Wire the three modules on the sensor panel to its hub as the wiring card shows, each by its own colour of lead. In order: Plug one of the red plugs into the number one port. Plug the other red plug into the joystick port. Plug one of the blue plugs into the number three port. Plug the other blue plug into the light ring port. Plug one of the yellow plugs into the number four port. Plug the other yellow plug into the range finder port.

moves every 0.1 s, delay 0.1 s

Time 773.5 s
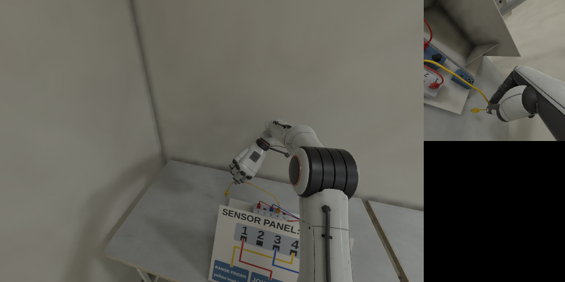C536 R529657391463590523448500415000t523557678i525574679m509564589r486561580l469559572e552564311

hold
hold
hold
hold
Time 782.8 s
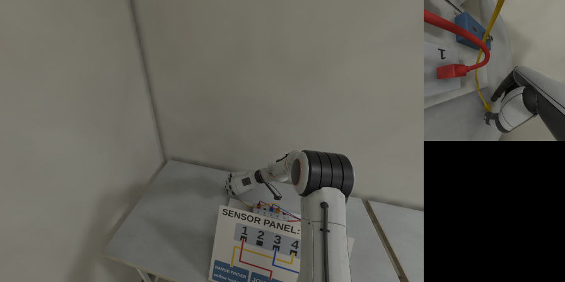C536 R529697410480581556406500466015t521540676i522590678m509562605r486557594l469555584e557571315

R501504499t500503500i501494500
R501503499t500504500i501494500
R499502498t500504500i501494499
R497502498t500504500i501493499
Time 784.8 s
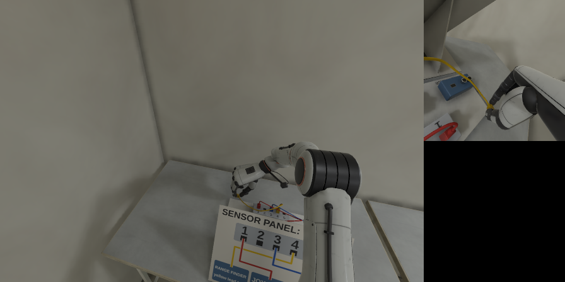C536 R532684390481598501402482490003t521547676i523579678m509563590r486560580l469559573e558568313

R504489470472508498500
R503491471472508499500
R503493472472509500500
R503496476472509500500
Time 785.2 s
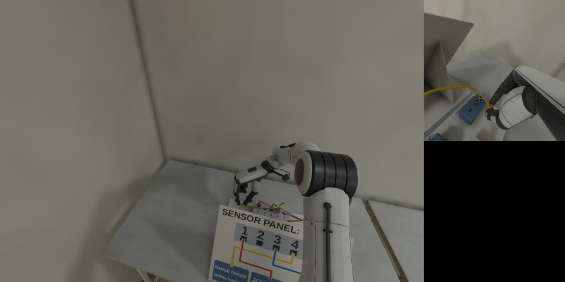C536 R534679374481590460402484512003t521547676i523579678m509564590r486561580l469559572e559572316

R503500480472508500500
R502505485474506501500
R501507490479505501500
R500507495484504500500
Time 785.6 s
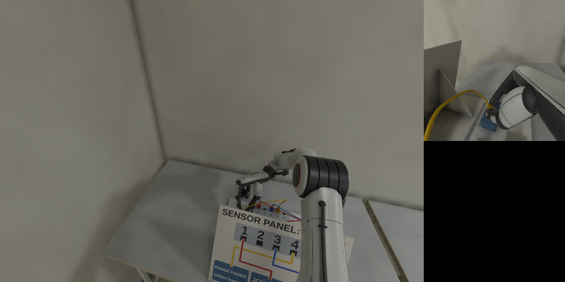C536 R534679366475570433404491527003t521547676i523579678m509564590r486561580l469559572e562581321

R500506498490502500500t502512497i502489497m500500499r500501499
R500504499495501500500t502507498i501494498
R500501498t502505498i501495498
Rm500500501r499500500
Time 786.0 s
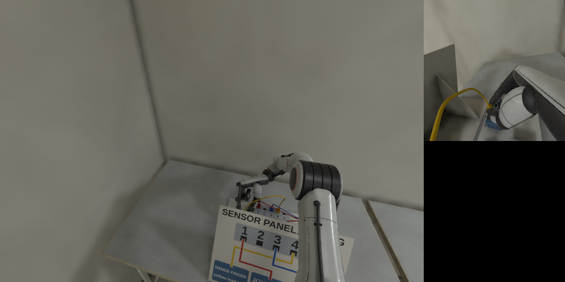C536 R534681365473563427405494530004t522547676i523580678m510564589r486561580l469559572e563586324

Rt501506499l500500501
hold
R501503500499501497500
R501506501498501495500
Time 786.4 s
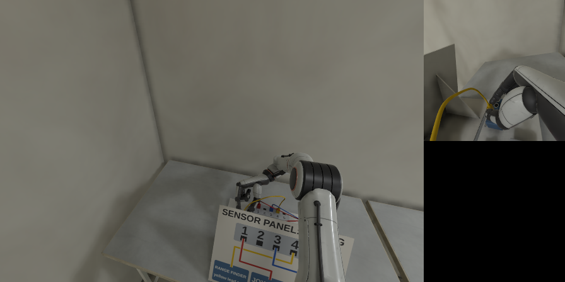C536 R534681365474563427405495530004t522547676i523580678m510564590r485561580l469559573e563586324

R501505500499501497500
hold
hold
hold
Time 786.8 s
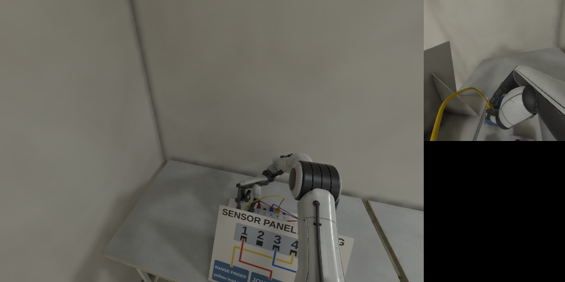C536 R534683366475563426405499531004t522547676i523580678m510564590r485561580l469559573e562586324

R499499499500498499500
R499500500500496499500
R499502500
R500504499
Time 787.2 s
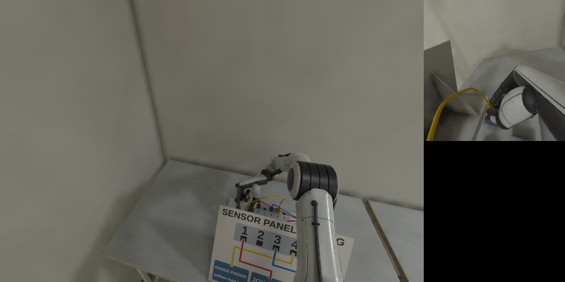C536 R534683366478563426404500528004t522547676i523580678m510564590r485561580l469559573e562587324

R501504498
R501504498
R501504499
R501504499t501508498i501493498
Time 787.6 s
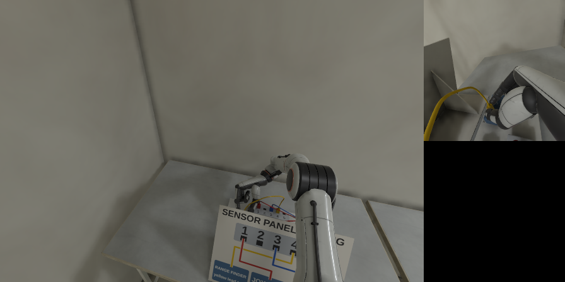C536 R534685366478563426404500528004t523547676i523580678m510564590r485561580l469559573e562589325

Rt500509498i501492498l501500500
Rt500511497i501490497m500500499
R500500498t500505498i501494498r500500499
Rt500507498i501493498
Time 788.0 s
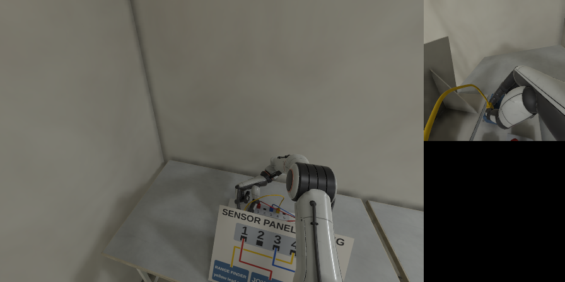C536 R534686366478563426404500528003t523548676i523580678m510564589r485561580l469559573e562589325

Rt499508497i501491497
Rt500510497i501491497
Rt500511497i502490496
Rt500512497i502488496
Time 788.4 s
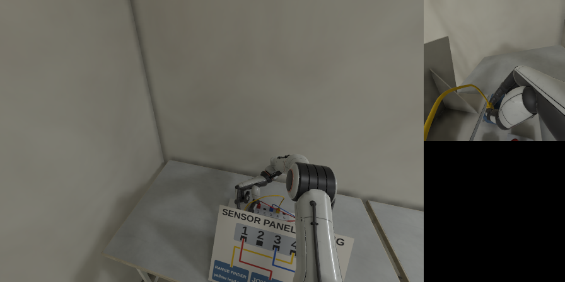C536 R534686366478563426404500528003t523547676i523579678m510564589r485561580l469559573e562589325

Rt500514496i502486495
Ri502487496
hold
hold
R500501498
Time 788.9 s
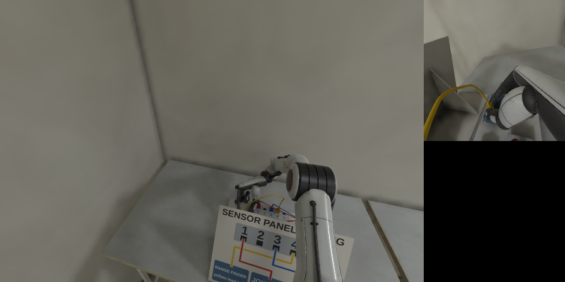C536 R534686366478563426404500528003t523548676i523579678m510564589r485561580l469559573e562589325

R500502498
R500503498
hold
hold
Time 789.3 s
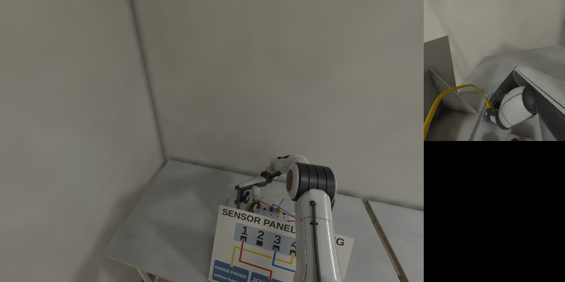C536 R534686366478563426404500528003t523548676i523579678m510564589r485561580l469559573e562590326

hold
R501501498t500509498i501491497
R502501498t500502499i500498499
R502500498t500499500i500501500
R502499498t500499500i500501500
